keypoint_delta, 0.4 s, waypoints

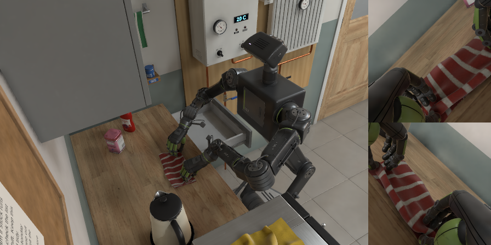R -132 1070 1081, -13 97 -23, -64 -25 -73, 17, tips 15 31 124, 21 63 125, 4 63 125, -13 64 122, -27 66 110. L -75 1069 920, -23 97 -4, 96 24 15, 18, tips 15 -30 124, 21 -63 125, 4 -63 125, -13 -64 122, -27 -66 109. Base. Camera 2002, -6 62 78, 100 9 0

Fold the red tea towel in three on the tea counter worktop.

R497445498511503517494499497t500493500i500507500m500507500r500505500l499507500 L496444499521504498494501495t500507500i500493500m500493500r500493500l500493500
